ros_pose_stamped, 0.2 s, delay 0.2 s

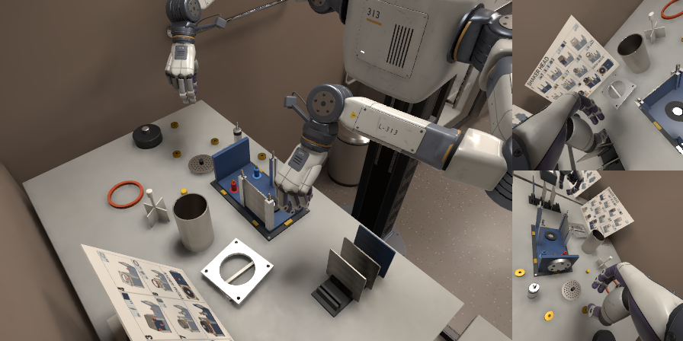R 459 -379 1098, 0 0 -100, 75 66 0, 28, tips 15 25 124, 23 69 125, 6 68 125, -10 41 66, -21 39 59. L 520 87 1079, -13 16 -98, -98 10 14, 18, tips 15 -30 124, 24 -63 125, 6 -63 125, -10 -40 66, -21 -39 59. Base. Camera 907 404 1678, -46 -53 -71, -73 68 -3
right_pose: {position: {x: 0.4589, y: -0.3785, z: 1.0978}, orientation: {x: -0.410, y: -0.912, z: -0.001, w: 0.000}}
right_gripper: {position: 0.0282}
right_thumb: {thumb_x: 0.0148, thumb_y: 0.0254, thumb_z: 0.1239}
right_index: {index_x: 0.0233, index_y: 0.0688, index_z: 0.1254}
right_middle: {middle_x: 0.0062, middle_y: 0.0682, middle_z: 0.1254}
right_ring: {ring_x: -0.0100, ring_y: 0.0406, ring_z: 0.0660}
right_little: {little_x: -0.0210, little_y: 0.0387, little_z: 0.0594}
left_pose: {position: {x: 0.5199, y: 0.0874, z: 1.0787}, orientation: {x: -0.665, y: 0.740, z: 0.101, w: 0.005}}
left_gripper: {position: 0.0181}
left_thumb: {thumb_x: 0.0149, thumb_y: -0.0302, thumb_z: 0.1240}
left_index: {index_x: 0.0241, index_y: -0.0633, index_z: 0.1251}
left_middle: {middle_x: 0.0062, middle_y: -0.0632, middle_z: 0.1254}
left_ring: {ring_x: -0.0099, ring_y: -0.0400, ring_z: 0.0659}
left_little: {little_x: -0.0210, little_y: -0.0394, little_z: 0.0593}
base: {forward: 0.0000, left: 0.0000, turn_left: 0.000}

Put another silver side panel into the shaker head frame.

right_pose: {position: {x: 0.4587, y: -0.3785, z: 1.0981}, orientation: {x: -0.410, y: -0.912, z: 0.000, w: 0.000}}
right_gripper: {position: 0.0284}
right_thumb: {thumb_x: 0.0147, thumb_y: 0.0255, thumb_z: 0.1239}
right_index: {index_x: 0.0233, index_y: 0.0688, index_z: 0.1253}
right_middle: {middle_x: 0.0056, middle_y: 0.0691, middle_z: 0.1253}
right_ring: {ring_x: -0.0100, ring_y: 0.0404, ring_z: 0.0657}
right_little: {little_x: -0.0207, little_y: 0.0387, little_z: 0.0594}
left_pose: {position: {x: 0.5178, y: 0.1968, z: 1.0549}, orientation: {x: -0.677, y: 0.729, z: 0.102, w: 0.019}}
left_gripper: {position: 0.0178}
left_thumb: {thumb_x: 0.0147, thumb_y: -0.0300, thumb_z: 0.1240}
left_index: {index_x: 0.0241, index_y: -0.0633, index_z: 0.1250}
left_middle: {middle_x: 0.0065, middle_y: -0.0627, middle_z: 0.1253}
left_ring: {ring_x: -0.0099, ring_y: -0.0400, ring_z: 0.0656}
left_little: {little_x: -0.0207, little_y: -0.0394, little_z: 0.0593}
base: {forward: 0.0000, left: -0.0001, turn_left: 0.000}
